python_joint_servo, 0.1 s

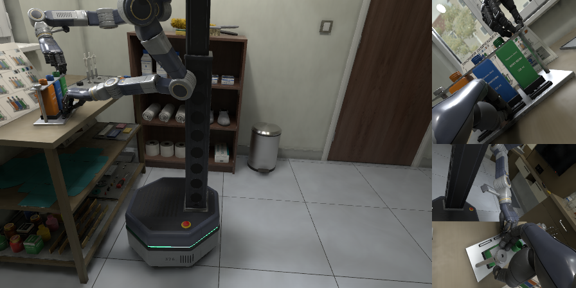R joints 18 80 -84 47 114 -96 -103, 520 -84 924, 0 0 -100, -69 73 0, 37, tips 15 21 124, 24 72 125, 7 73 125, -10 40 66, -22 39 59. L joints 29 -28 -44 98 -86 -15 71, 438 51 790, 58 -2 -82, -82 2 -58, 0, tips 12 -48 121, 21 -49 125, 4 -53 127, -12 -47 121, -28 -49 110. Torso joints 577. Base. Camera -144 1173 1199, -5 -89 -45, -100 3 5
right.servo_j([0.311, 1.393, -1.470, 0.826, 1.998, -1.677, -1.796])
right.gripper.move(0.037)
right.move_thumb(0.015, 0.021, 0.124)
right.move_index(0.024, 0.072, 0.125)
right.move_middle(0.007, 0.073, 0.125)
right.move_ring(-0.010, 0.040, 0.066)
right.move_little(-0.022, 0.039, 0.059)
left.servo_j([0.501, -0.491, -0.766, 1.712, -1.502, -0.258, 1.232])
left.gripper.move(0.000)
left.move_thumb(0.012, -0.048, 0.121)
left.move_index(0.021, -0.049, 0.125)
left.move_middle(0.004, -0.053, 0.127)
left.move_ring(-0.012, -0.047, 0.121)
left.move_little(-0.028, -0.049, 0.110)
torso.move(0.577)
base.move(0.000, 0.000, 0.000)

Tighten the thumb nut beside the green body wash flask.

right.servo_j([0.326, 1.390, -1.465, 0.845, 1.997, -1.659, -1.762])
right.gripper.move(0.019)
right.move_thumb(0.015, 0.031, 0.124)
right.move_index(0.024, 0.062, 0.125)
right.move_middle(0.007, 0.061, 0.125)
right.move_little(-0.021, 0.040, 0.059)
left.servo_j([0.502, -0.490, -0.766, 1.705, -1.501, -0.260, 1.233])
left.move_thumb(0.016, -0.047, 0.122)
left.move_index(0.021, -0.043, 0.124)
left.move_middle(0.004, -0.047, 0.124)
